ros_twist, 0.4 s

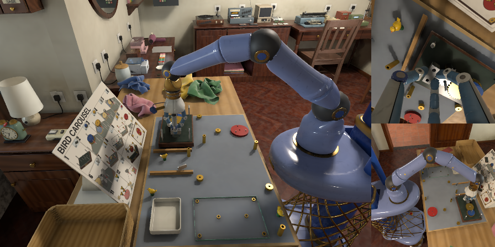R 602 -110 75, 0 7 -100, -2 -100 -7, 15, tips 0 -20 147, 9 10 144, -9 10 144. Base. Camera 554 653 648, 0 -81 -58, -100 1 -3

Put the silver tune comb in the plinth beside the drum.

twist: {linear: {x: 0.002, y: 0.000, z: -0.022}, angular: {x: 0.00, y: 0.00, z: 0.00}}
gripper: {position: 0.000}
thumb: {thumb_x: 0.000, thumb_y: 0.000, thumb_z: 0.000}
index: {index_x: 0.000, index_y: 0.000, index_z: 0.000}
middle: {middle_x: 0.000, middle_y: 0.000, middle_z: 0.000}
cmd_vel: {linear: {x: 0.000, y: 0.000}, angular: {z: 0.000}}
